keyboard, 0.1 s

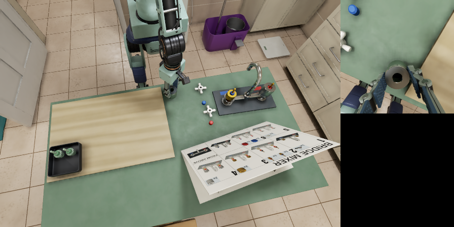R 11 710 428, 0 100 0, -59 0 -80, 48. Base. Camera 1639, 1 92 40, 100 -1 0

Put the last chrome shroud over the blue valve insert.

> r12 x8
